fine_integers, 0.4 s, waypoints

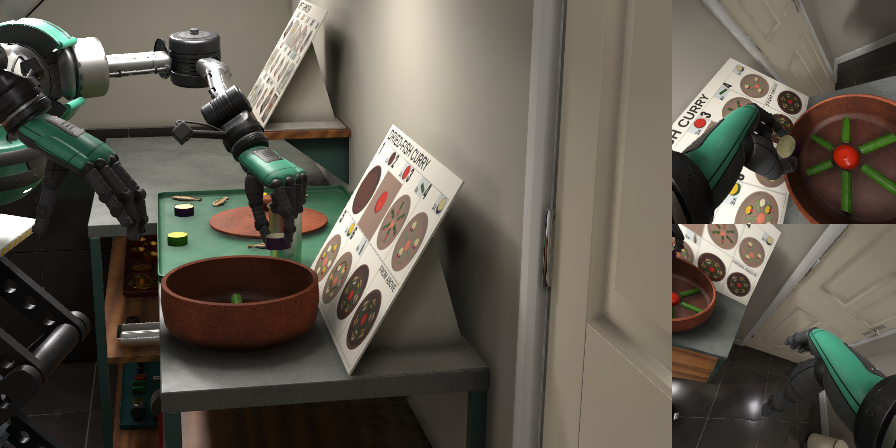R 340 -400 248, 1 0 -100, 100 0 1, 96, tips 15 -12 123, 21 106 124, 4 106 125, -13 107 122, -28 104 102. L 509 -43 137, 14 -14 -98, -72 66 -20, 22, tips 15 -21 124, 15 -71 125, 7 -45 62, -10 -43 56, -22 -42 51. Base. Camera 736 -1566 582, -9 96 -27, 100 9 0
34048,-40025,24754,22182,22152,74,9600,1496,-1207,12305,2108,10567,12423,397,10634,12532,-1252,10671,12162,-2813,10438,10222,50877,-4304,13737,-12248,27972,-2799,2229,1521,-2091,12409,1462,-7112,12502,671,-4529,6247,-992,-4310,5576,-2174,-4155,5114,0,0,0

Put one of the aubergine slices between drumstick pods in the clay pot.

34022,-39990,24705,22183,22163,82,9600,1492,-1201,12307,2112,10562,12425,393,10631,12533,-1256,10666,12164,-2816,10434,10224,48850,-12047,10438,-11554,28187,-3076,689,1602,-3133,12228,1598,-6121,12313,674,-4531,6239,-1022,-4254,5589,-2122,-4111,5155,-8,-4,-1
